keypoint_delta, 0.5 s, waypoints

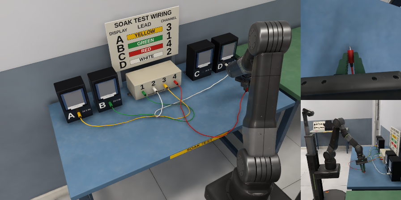R 457 831 1036, 25 92 31, 78 1 -63, 13. Base. Camera 881, -3 65 76, 100 5 0

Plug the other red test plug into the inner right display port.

R459472519482500503470499529 B500500500
